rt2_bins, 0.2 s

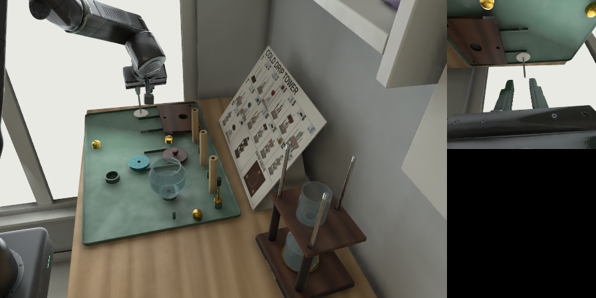R 422 506 169, -6 62 -78, -100 -10 0, 26. Base. Camera 416 -498 734, 19 76 -62, 97 -22 3

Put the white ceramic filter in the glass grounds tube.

0 122 162 109 130 127 132 195 128 128 128
